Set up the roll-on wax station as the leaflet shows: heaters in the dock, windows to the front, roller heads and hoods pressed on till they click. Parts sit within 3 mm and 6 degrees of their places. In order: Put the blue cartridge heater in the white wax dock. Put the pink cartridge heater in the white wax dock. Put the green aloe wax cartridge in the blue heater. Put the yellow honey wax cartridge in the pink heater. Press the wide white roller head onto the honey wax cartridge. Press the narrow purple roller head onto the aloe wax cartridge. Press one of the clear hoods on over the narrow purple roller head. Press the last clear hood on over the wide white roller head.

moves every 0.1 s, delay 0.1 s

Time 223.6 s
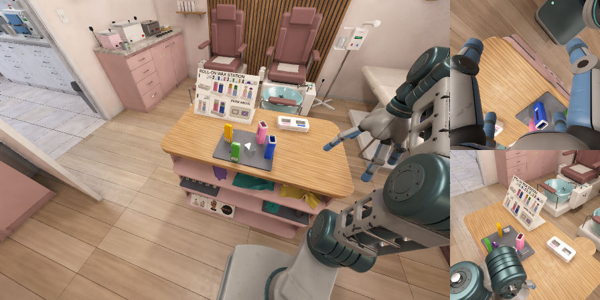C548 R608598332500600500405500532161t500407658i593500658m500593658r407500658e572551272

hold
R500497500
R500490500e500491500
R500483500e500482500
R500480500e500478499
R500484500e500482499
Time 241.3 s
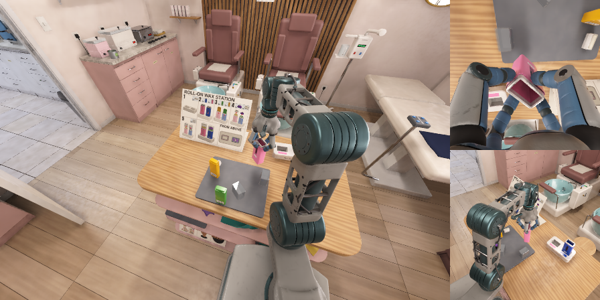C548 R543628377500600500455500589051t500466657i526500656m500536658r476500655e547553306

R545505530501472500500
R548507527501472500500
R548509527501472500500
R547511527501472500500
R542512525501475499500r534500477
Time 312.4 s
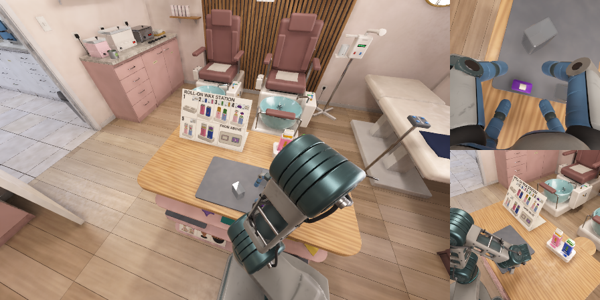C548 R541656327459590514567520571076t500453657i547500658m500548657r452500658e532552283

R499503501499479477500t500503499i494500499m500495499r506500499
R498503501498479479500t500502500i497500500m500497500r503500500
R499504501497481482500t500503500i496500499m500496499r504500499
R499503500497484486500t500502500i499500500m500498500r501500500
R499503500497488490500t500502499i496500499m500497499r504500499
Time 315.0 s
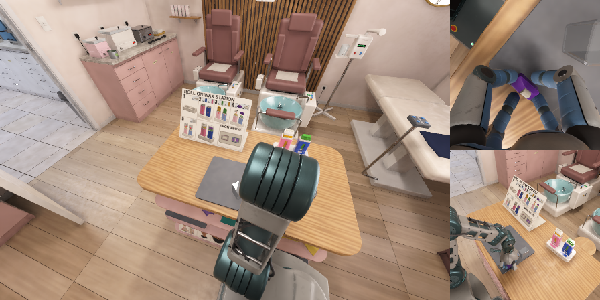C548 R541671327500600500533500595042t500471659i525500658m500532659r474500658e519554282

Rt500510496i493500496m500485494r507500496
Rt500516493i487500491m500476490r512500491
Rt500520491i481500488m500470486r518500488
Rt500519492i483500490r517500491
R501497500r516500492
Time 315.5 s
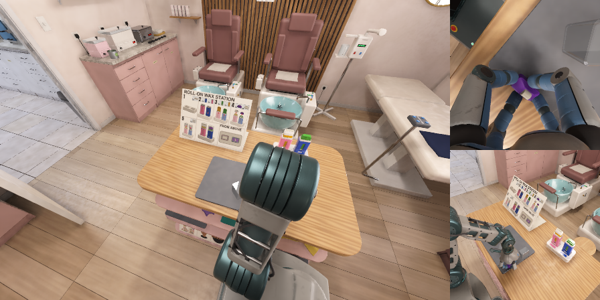C548 R541671327500600500533500595040t500472657i519500655m500531658r481500655e519554282

R501491500r515500492
R503483503500502500500
R508475507500505500500
R518471515500511500500
R530470525500517500500
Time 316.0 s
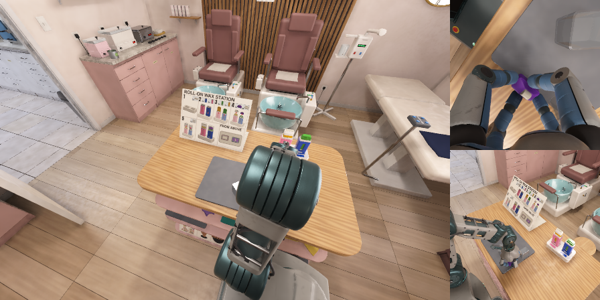C548 R544662329500600501538499593040t500472657i519500655m500531658r481500655e517553279

R537471533499521500500
R539472538499524501500
R539472540500525500500i485501491r515501492
R538472542500524500500
R537473543500524500500
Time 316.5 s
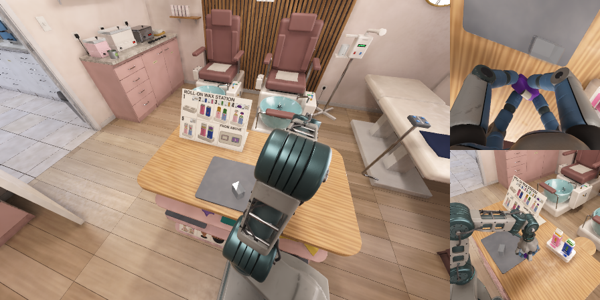C548 R563646348500600500572500570040t500472657i519500655m500531658r481500655e526554290

R536474545501525500500e527513535
R535475545501525500500i485501492r515501492
R535476545501525500500
R537479547501526500500i485501492r514501492
R537482548500526500500i485501492m500470485r514501492
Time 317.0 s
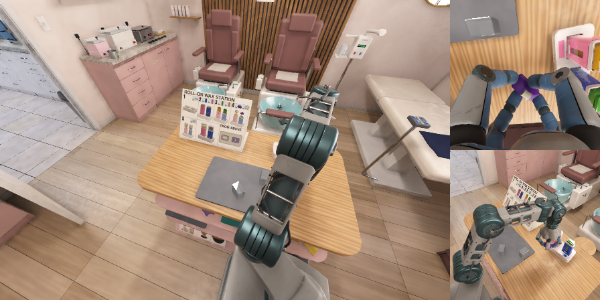C548 R582632371500600500595500531040t500473657i519500655m500531658r481500655e541560309

R538486547500526500500i485501492r514501492
R539492547501526500500i486501493r514501493
R536499542501524500500t500519492i486501493r514501493e547535538
R530504533501520500500i486502493r514502493e541535533
R520508523501513500500i485502492r514502493e526529523
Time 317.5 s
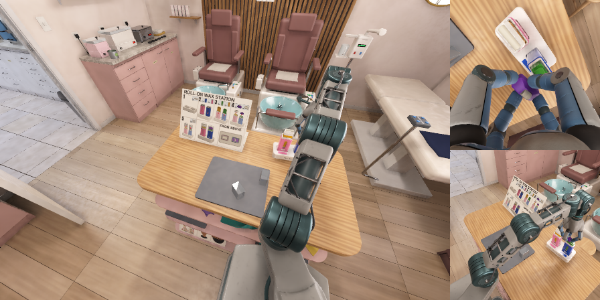C548 R602628395500600499598500482040t500473657i519500655m500531658r481500655e569578334

R509511513501506500500i485502492r514502493e511515511
R504509505i486502493r513502493
R501504501501501500500i486502493r513502493
Ri486502493m500469485r513502494
Ri486502493r513502494
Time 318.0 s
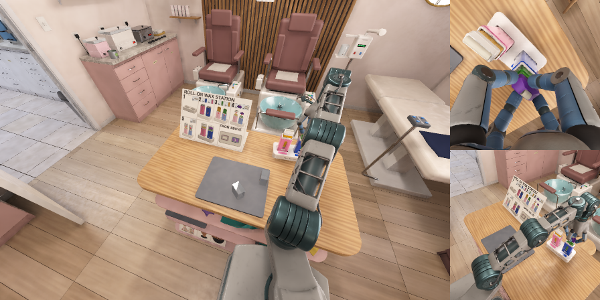C548 R605631399500600500597500476040t500473657i519500655m500531658r481500655e572582337

Ri486502493r513502494
R500501500i486502493r513502494
R500503500i486502493r513502493
R500503500i486502493m500469484r513502493
R501503500i486502493r513502493
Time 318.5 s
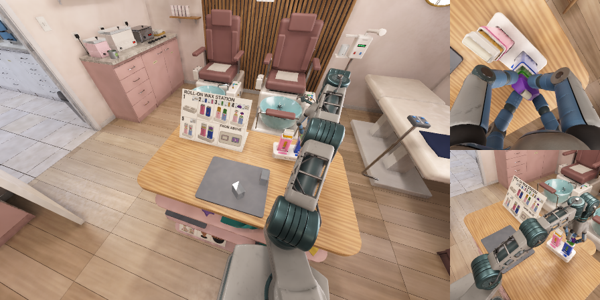C548 R605632399500600500597500476040t500472657i519500655m500531658r481500655e572582337

R500504500i486502493r513502493
R500505500i486503493r513503493
R500505500i486503493r513503493
R500505500i487503493r513503493
R500505500i487503493r512503494
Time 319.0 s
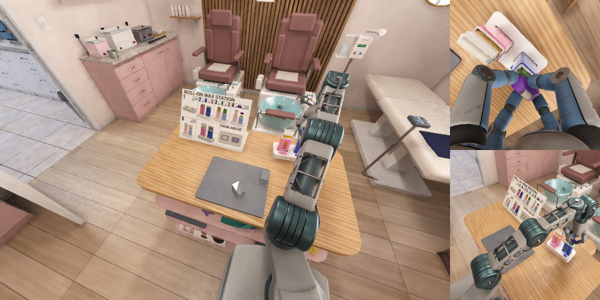C548 R605634399500600500597500476040t500472657i519500655m500531658r481500655e571583337

R500506500i487503493r512503494
R500508500i487503494r512503494
R500509501t500519491i487503494r512503494e498505501
R500510501i487503494m500469484r512503494e498507502
R500511501i487503494r512503494e498508502
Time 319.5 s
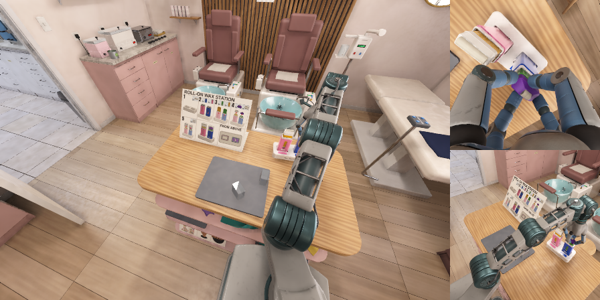C548 R605635399500600501597500476039t500473657i519500655m500531658r481500655e570583337

R500510500i487503494r512503494e498507501
R500509500499500500500i487503494r512503495e498505500
Rt500518493i483500491m500472488r516500491
hold
hold
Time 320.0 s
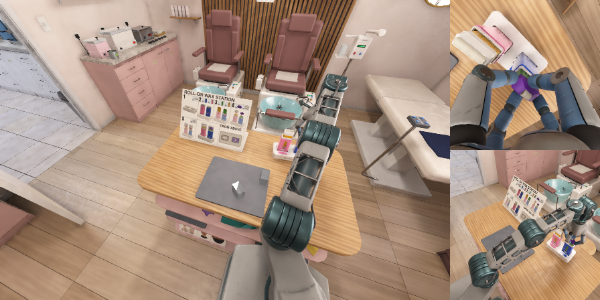C548 R605636399501600501597500476040t500472657i519500655m500531658r482500655e570584337

R500507501t500510497i491500496m500485495r508500496
R500504501t500500499i500500501m500500499r500500501
R500502500t500498500i502500500m500502500r498500500
R500500500t500496500i504500500m500504500r496500500
R500494500t500491500i514500500m500508500r487500501e503495500
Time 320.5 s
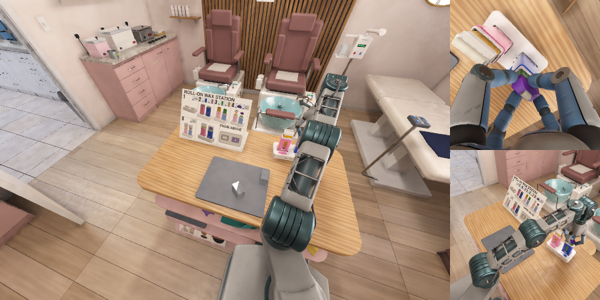C548 R605636399500600500597500476044t500470657i521500656m500533658r479500655e570585337

R500487500t500491500i515500501m500508499r485500501
R499479498t500496500m500503500r488500502
R495473496i506500501m500498500
R488476489500501500500
R479483481t500494500i508500501m500504500r492500500
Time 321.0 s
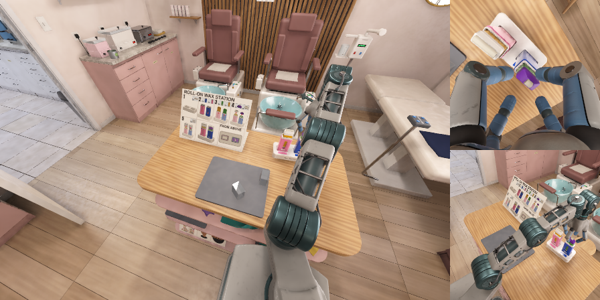C548 R603626397500600500597500476057t500463657i536500657m500539658r465500657e571582336

R467491472500502500500t500492500i509500501m500507500r491500500
R460497466500502500500
R457505463499502500500e450476463
R457512463499502500500i501500500e455478461
R457520464500502500500
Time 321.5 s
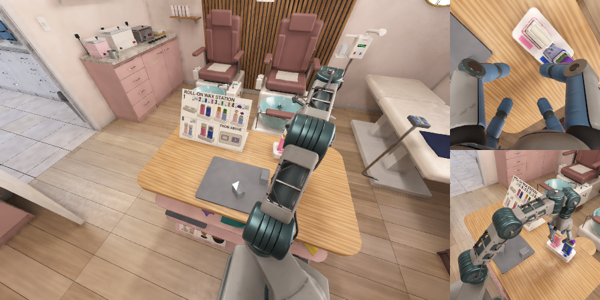C548 R585625382500600500596500473071t500455657i544500658m500545658r456500657e550568322

R458523464500502500500
R457525467499502500500
R457526469499502500500
R458526470499502500500
R460526472499502500500
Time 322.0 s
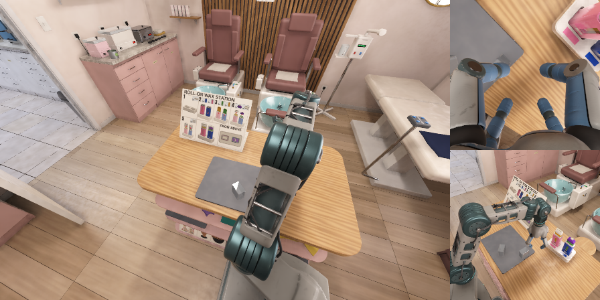C548 R562638364500600501595500469071t500455657i545500658m500545658r455500657e531559302

R467525478499502500500
R476523484
R487519491
R495514496
R500507500
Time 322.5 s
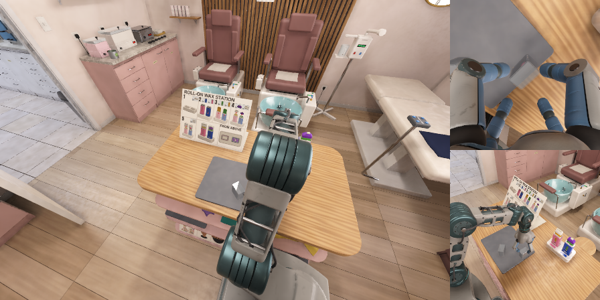C548 R548650355500600500594500467071t500455657i545500658m500545658r455500657e522557294

R501502500
R500500500
hold
R500501500
R500504500
R500509500
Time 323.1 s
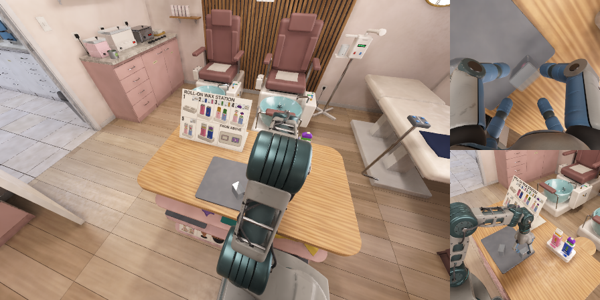C548 R548651355500600500594500467071t500455657i545500658m500545658r455500657e522558294

R500516500500499500500
R500520500
R500518500
R500512500
R500506500
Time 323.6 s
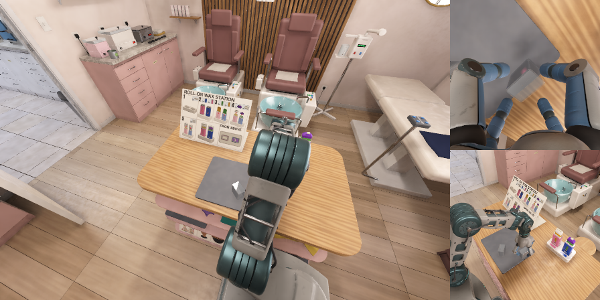C548 R548660355500600500595500468071t500455657i545500658m500545658r455500657e524559297

hold
hold
Rt500506500i493500500m500493500r506500500
Rt500512500i487500500m500487500r512500500
R500500500t500512500i487500500m500487500r512500500
Rt500512500i491500500m500487500r512500500
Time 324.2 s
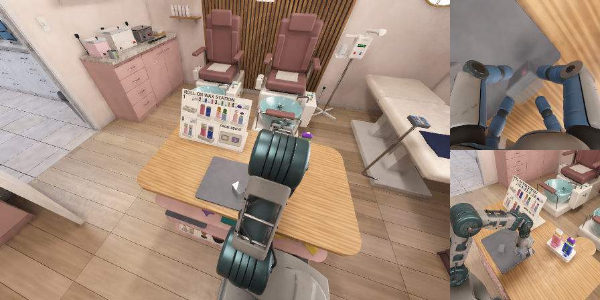C548 R548661355500600500595500468054t500463658i537500658m500537658r462500658e524560297

Rt500512500i500500499m500488500r499500500
Rt500505497i485500494m500490496r513500495
Rt500512492i468500485m500478487r530500486
Rt500522486i454500474m500464475r545500475
Rt500524486i452500471m500463474r547500472
